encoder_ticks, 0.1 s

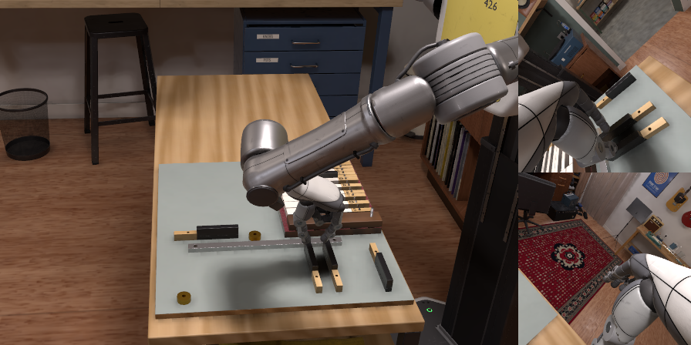R joints 77 74 -29 94 -102 101 -147, 595 -318 502, 0 0 -100, 100 0 0, 104, tips 9 -10 133, 25 112 135, 7 113 135, -11 113 131. L joints 89 42 -117 74 -44 83 14, 546 171 82, -4 -17 -98, 98 -20 0, 8, tips 16 -34 134, 17 -68 136, 7 -47 81, -11 -43 71. Torso joints 794. Camera 1038 1060 810, -33 -79 -51, -93 37 3
2929,2895,1723,3122,893,3196,378,104,9,-10,133,25,112,135,7,113,135,-11,113,131,3061,2530,714,2885,1551,2991,2209,8,16,-34,134,17,-68,136,7,-47,81,-11,-43,71,794

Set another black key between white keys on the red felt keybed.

2930,2895,1723,3122,893,3196,378,104,9,-10,133,25,112,135,7,113,135,-11,113,131,3052,2517,707,2860,1530,3000,2171,7,16,-33,134,16,-67,136,7,-47,80,-11,-43,71,794
